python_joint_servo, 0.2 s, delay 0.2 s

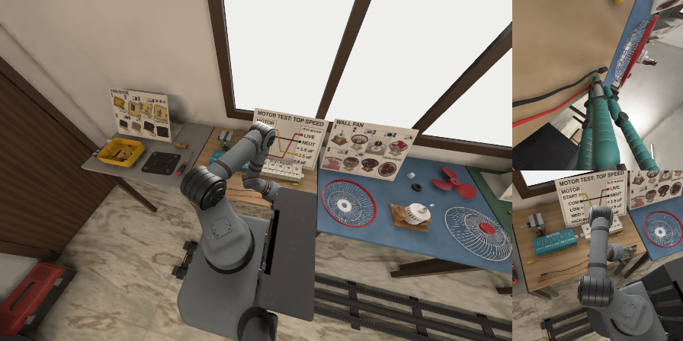R joints 49 66 85 123 -150 85 32, -176 -309 22, -85 1 -53, -28 -86 42, 22. Torso joints 853. Base. Head -77 54. Camera -43 99 856, 13 -57 -81, -98 -22 0
arm.servo_j([0.854, 1.145, 1.475, 2.138, -2.611, 1.475, 0.553])
arm.gripper.move(0.022)
torso.move(0.853)
base.move(0.000, 0.000, 0.000)
head.move(-1.350, 0.949)

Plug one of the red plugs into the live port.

arm.servo_j([0.857, 1.142, 1.479, 2.129, -2.605, 1.462, 0.554])
arm.gripper.move(0.000)
